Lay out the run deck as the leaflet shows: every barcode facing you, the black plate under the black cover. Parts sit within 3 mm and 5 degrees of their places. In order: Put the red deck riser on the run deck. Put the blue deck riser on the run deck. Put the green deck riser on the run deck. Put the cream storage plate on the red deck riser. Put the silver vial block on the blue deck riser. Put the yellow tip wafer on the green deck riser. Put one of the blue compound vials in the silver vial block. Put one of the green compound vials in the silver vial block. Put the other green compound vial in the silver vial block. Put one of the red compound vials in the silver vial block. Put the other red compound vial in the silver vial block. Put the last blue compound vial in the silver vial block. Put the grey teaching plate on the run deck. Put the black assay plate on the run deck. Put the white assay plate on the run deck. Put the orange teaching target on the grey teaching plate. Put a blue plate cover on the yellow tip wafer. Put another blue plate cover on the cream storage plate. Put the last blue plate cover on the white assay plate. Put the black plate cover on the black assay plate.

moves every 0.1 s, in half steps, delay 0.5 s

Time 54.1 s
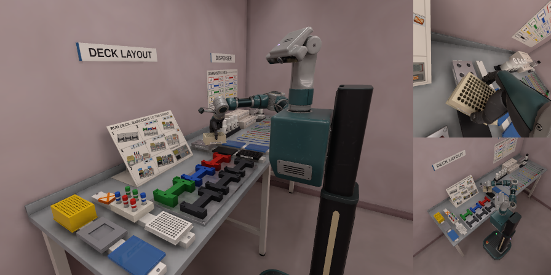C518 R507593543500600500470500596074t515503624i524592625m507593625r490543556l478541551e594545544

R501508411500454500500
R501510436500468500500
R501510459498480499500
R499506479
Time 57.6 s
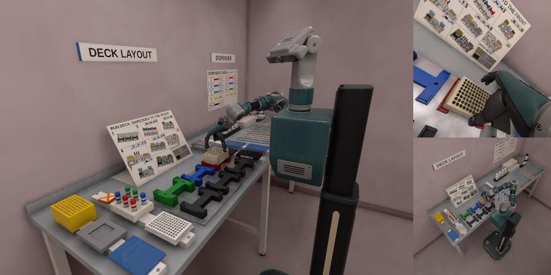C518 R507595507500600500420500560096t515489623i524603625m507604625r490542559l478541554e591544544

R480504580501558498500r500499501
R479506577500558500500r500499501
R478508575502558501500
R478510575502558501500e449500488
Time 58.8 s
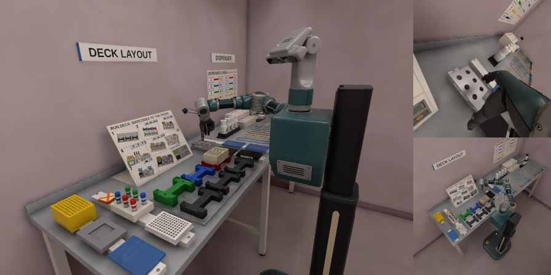C518 R492596557500600499533501594096t515488623i524606624m507606625r490540566l478539559e566545539

hold
hold
hold
hold
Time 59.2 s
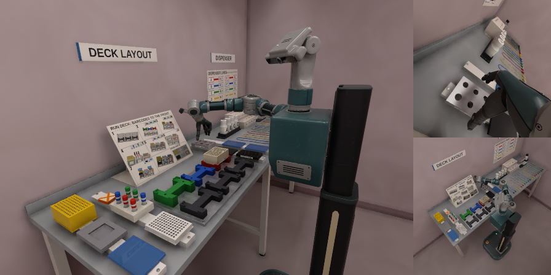C518 R489599566500600499553501585096t515488623i524606624m507606625r490540566l478539559e559547536

hold
hold
hold
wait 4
R501512498
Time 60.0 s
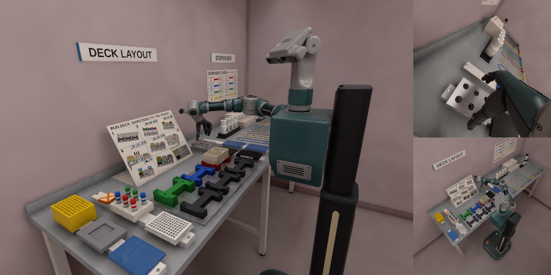C518 R489599566500600500554500584096t515488623i524606624m507606625r490540566l478539559e559548536

R501526498
R501538498
R502542499t500506501i500493501m500497500e498516499
R502534499t500512501i500487501m500491500
R502522499t500514501i500487501m500488500
R503514497t500510501i500494500m500488500
Rt500496501i500500501m500495500
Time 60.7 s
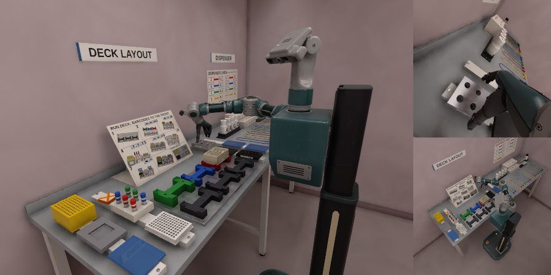C518 R489603567500600500554500584096t515488623i524606624m507606625r490540566l478539559e559549536

R501508496t499527503i499494501m500498500
Rt501566493i499488501m499492500r500500497l501500498
Rt504575487i499483501m499486500
Rt506570485i498475501m499478499r500500497l501500497
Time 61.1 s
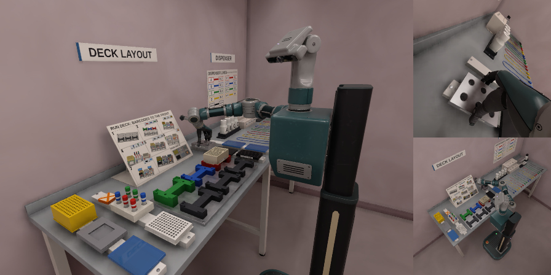C518 R490610567500600500554500584085t515496623i524596625m507596625r490540566l478539559e559552536

Ri498473503r500500497
Ri498472503r500500497l500500498
Rm499472500r500500497l500500498
R504500501
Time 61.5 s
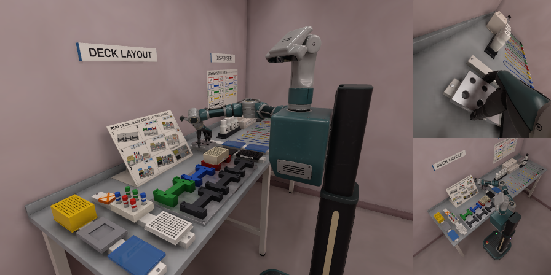C518 R489610566499600500554501584080t512508627i524602624m507603624r490540565l479539558e559552536

R504488501t508563485i498471503r500501497l500501498
R504474501
R502456499r500501498l500501498
R502442494
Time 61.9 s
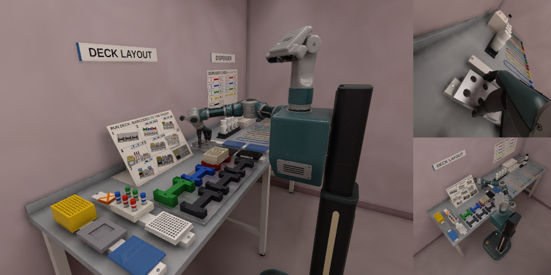C518 R489610566499600499553502584080t512510627i524605623m507605624r490540561l479540555e559552536

R502446494r499501498l500501498
R501462496
R501480498
hold
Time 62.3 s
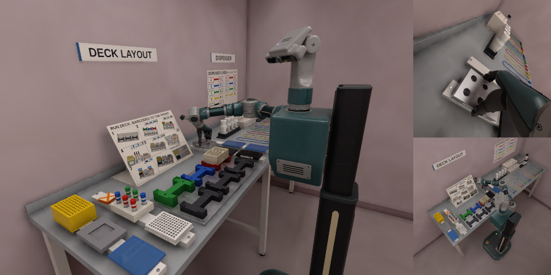C518 R490608567500600499554501584080t514511628i524606623m506606624r490541558l479541553e559552536

Ri498469503m499471499r500501500
hold
R502492494
R500482484502496499500
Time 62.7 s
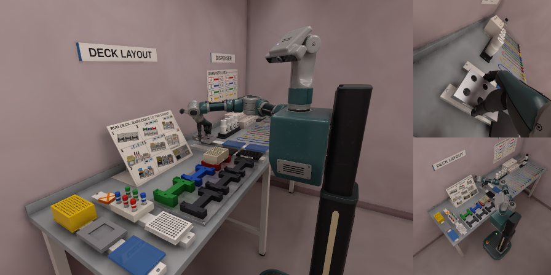C518 R490599567499600500554501584080t514511628i524606623m506606624r490542556l478542551e560548537

R500468469501486498500i499468503
R498460439500472500500e515478506
R497460412500460500500e519466505
R495468389499450498500e518458501
R496472377499446498500e513466499
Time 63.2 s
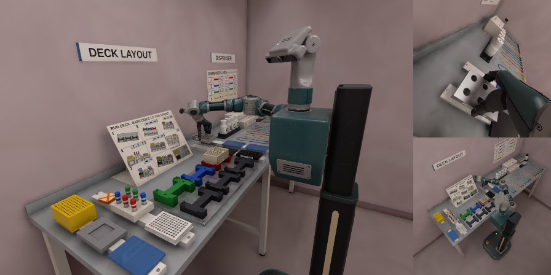C518 R490598566500600500553500585080t515511628i523606623m506606624r490543556l478542551e560547537

R498474371499442498500t504562485i498467503m499470500e508480500
R497476368499440498500e501484498
R493478367499442498500e488484492
R491476367499442498500e477486487
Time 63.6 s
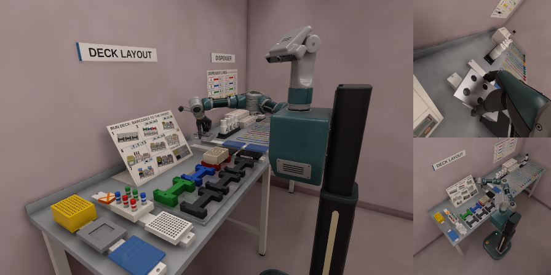C518 R489592548500600500527500596080t515511628i524606623m506606624r490543556l478542551e564540538

R493476367499440498500e473484484
R497480368499442498500e468484481
R497490373499444498500e464490480
R496502379499446498500t504562485i499466502e459496476
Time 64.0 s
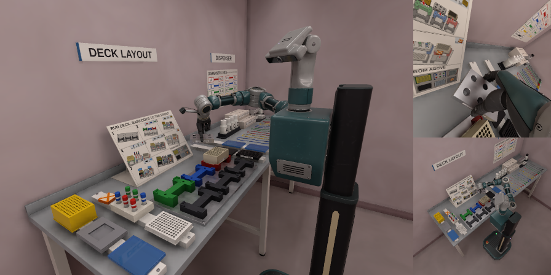C518 R489587521502600500483500599080t514511628i523606623m506606625r490543556l478542551e564536537

R496518387501448498500e458504478
R497532396500454500500e458512478
R500550415500464500500e460528481
R502560440500474500500e468538487
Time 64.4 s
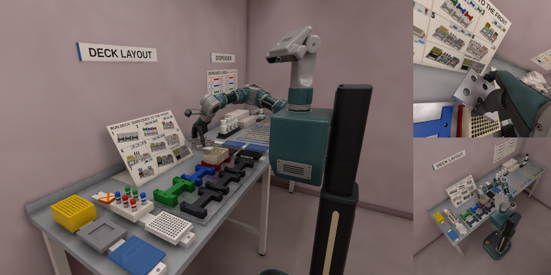C518 R488584493504600501443501582080t514511628i523606623m506606625r490543556l478542551e557533533

R501554467498486499500e481532493
R499536487e492522498
R499516496e498508499
hold
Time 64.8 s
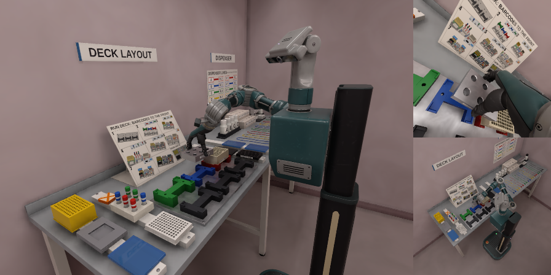C518 R488592471504600503419502558080t514511628i524605623m506606625r490543556l478542551e547536527

hold
hold
R501504498502500499500
R500514500504500499500
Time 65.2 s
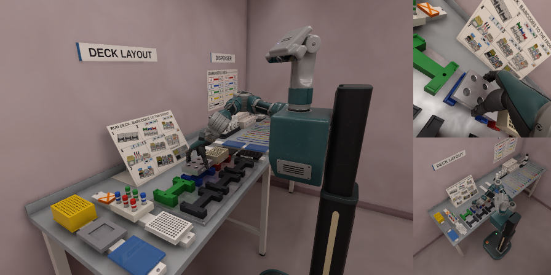C518 R488601467505600502415503553080t514511628i524605623m506606625r490543556l478542551e544541526

R501516498504500499500
R501510498
R501508498
R501506498
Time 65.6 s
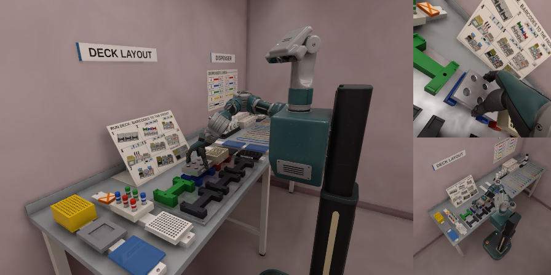C518 R488602467505600502415503553080t514511628i524605623m506606625r490543556l478542551e544541526

R501504498
R501504498
R501502498
hold
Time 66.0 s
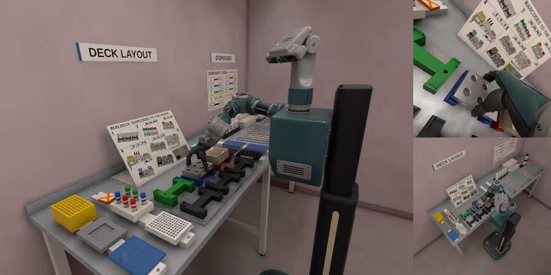C518 R488605467506600504415503553080t514511628i524605623m506606625r490543556l478542551e543542525

hold
hold
hold
R501504498t501533498i499483503m500485501
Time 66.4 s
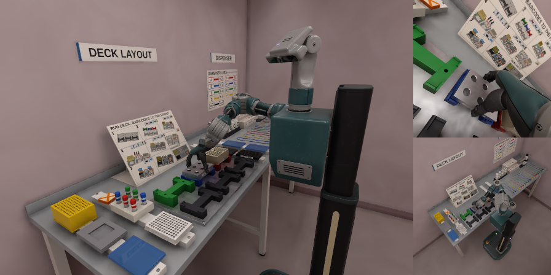C518 R488607467506600504415503553080t514510628i524605623m506605625r490543556l478542551e543543525

Rt500499500i500500501m500499500
R501504498500500500500i500501500m500501500
R502500499t500499500i500501500m500501500
R502488499i500501500
R502476499t500498499i500502500
R501466496i500502500
R501458496t500498500
R499446496t500493499i500501500r500499502l500499503e507464498
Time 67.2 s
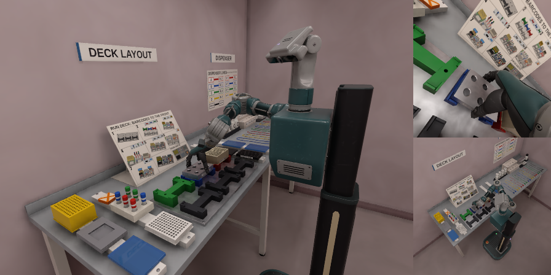C518 R488607467506600504416503553084t514508627i524607623m506607625r490543556l478542551e543544525

R499438496t501488498i500498501r500498506
R499446498t501487497i500497501l501498506
R500466500t501490498i500496502
R501484498t501494499r500500502l500500503
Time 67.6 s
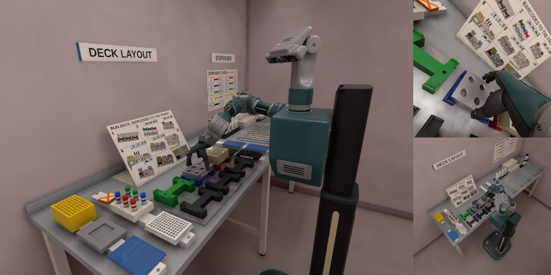C518 R488603468506600504416503553087t514506627i524610622m506607625r490543556l478542551e544542526

Rt500496499r500500502l500500502
Rt500498499r500500502
Rr500500502
R501500498t500499500r500500502l501500501
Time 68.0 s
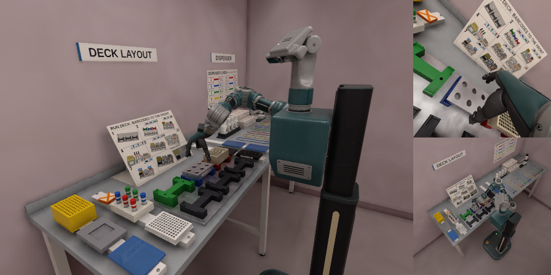C518 R488590467506600504416503553096t514493625i524608623m506607625r490541562l478540556e546534525

hold
hold
R501500498
hold
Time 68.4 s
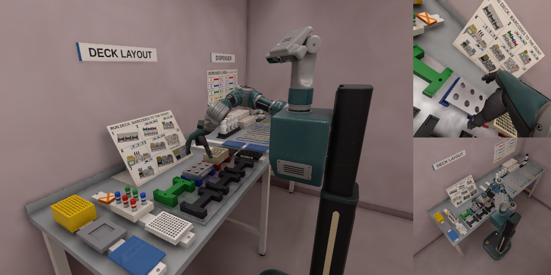C518 R488589467506600504416503553096t515489623i524606624m506607625r490541564l478539558e546533525

R501500498
hold
hold
hold
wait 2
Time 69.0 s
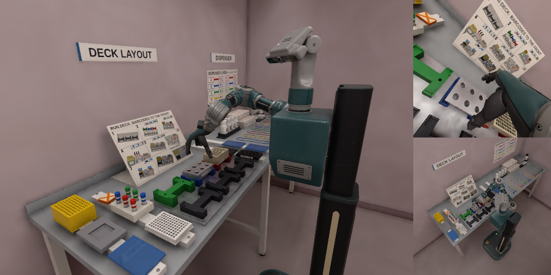C518 R488589468506600504415503553096t515488623i524606624m506607625r490541566l479539559e546534525

hold
B500503500
B500511500
R499500496 B499521500
B499531501
B499540501
B499548501
B499554501
B499559501
B499563501
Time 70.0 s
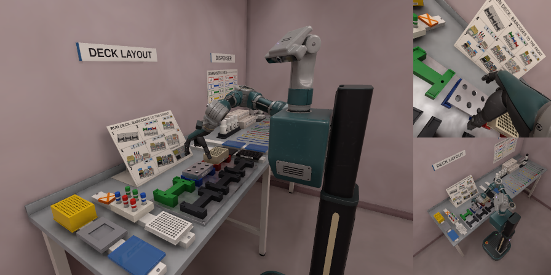C518 R485589463506600504416503553096t515488623i524606624m506607625r490541566l479539559e541534518

B499566501
B498567502
B498567502
B498566501
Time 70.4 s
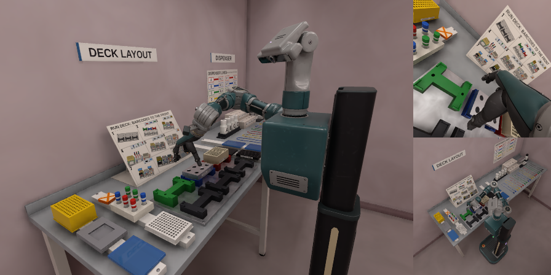C518 R473589444506600504415503553096t515488623i524606624m506607625r490541566l479539559e529534499

B499563501
B499559501
B499554501
B499547501
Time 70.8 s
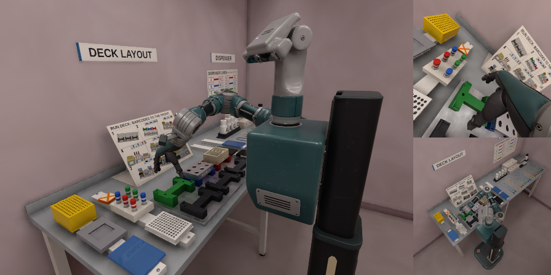C518 R459589422506600504415503553096t515488623i524606624m506607625r490541566l479539559e517534480

B499539501
B499531501
B500522500
B500512500
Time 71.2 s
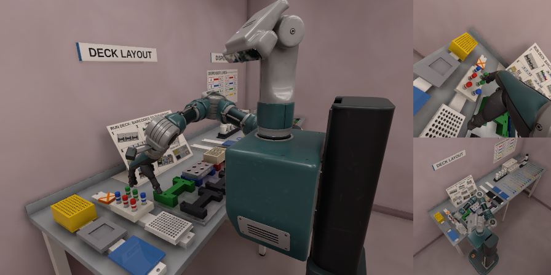C518 R445589398506600504415503552096t515488623i524606624m506607625r490541566l479539559e502534457

hold
hold
hold
hold
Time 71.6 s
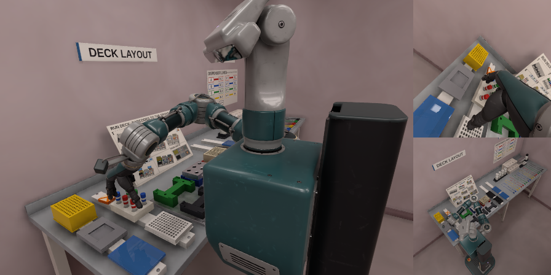C518 R435589382506600504415503552096t515488623i524606624m506607625r490541566l479539559e493534441

hold
hold
hold
hold
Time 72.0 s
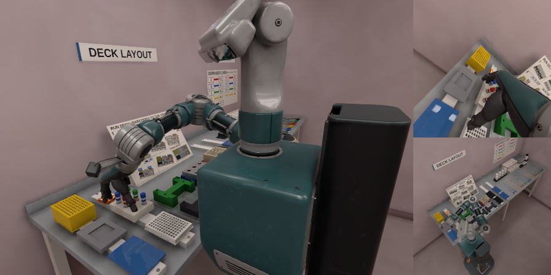C518 R434589380506600504415503552096t515488623i524606624m506607625r490541566l479539559e491534439

hold
hold
hold
hold
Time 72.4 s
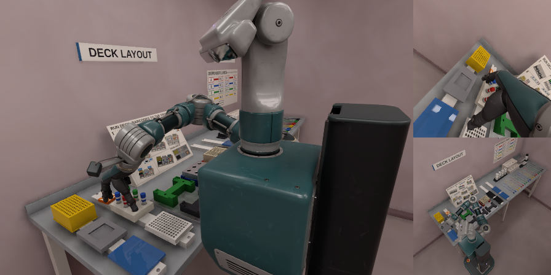C518 R434589380506600504415503552096t515488623i524606624m506607625r490541566l479539559e491534439

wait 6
R489498501500490500500
R476498506500478500500
R461500514499466502500
R450502517499454502500
R438504522498444501500
R431504525497438503500e523526521
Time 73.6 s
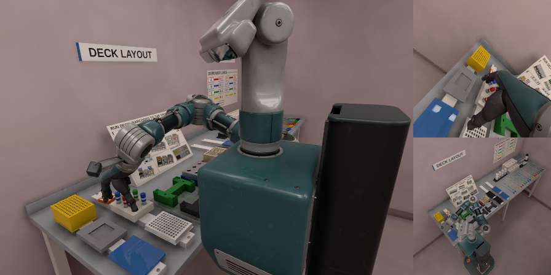C518 R434589380506600504414503551096t515488623i524606624m506607625r490541566l479539559e491534439

R431504527497436503500
R431502527497436503500
R430502529495436503500
R430502529496434501500
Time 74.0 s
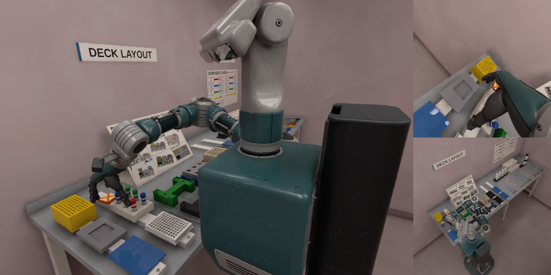C518 R424589383504600505403503525096t515488623i524606624m506607625r490541566l479539559e495537442

R429504526498436501500
R429506524498436501500
R434508521498440501500
R439508519498446501500
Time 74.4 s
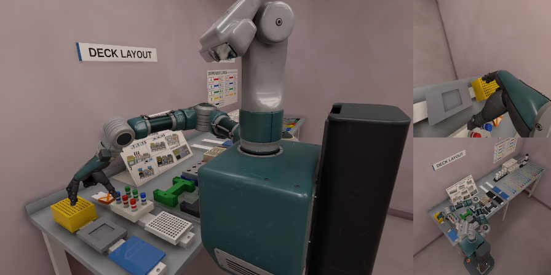C518 R408590390501600504403502477096t515488623i524606624m506607625r490541566l479539559e497542445

R455510515498456499500
R470510511500470500500
R486508505501484502500
R498502501
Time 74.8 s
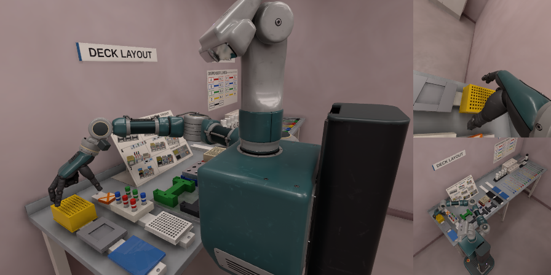C518 R391591396500600501428501431096t515488623i524606624m506607625r490541566l479539559e485552436

hold
hold
hold
hold
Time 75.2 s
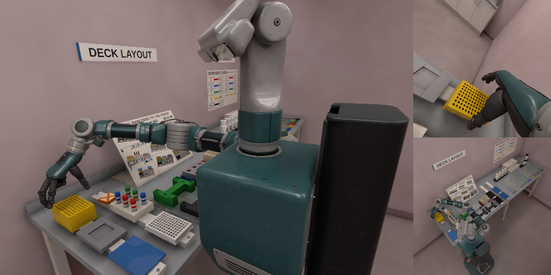C518 R383593399500600500447500415096t515488623i524606624m506607625r490541566l479539559e475554425

hold
hold
hold
hold
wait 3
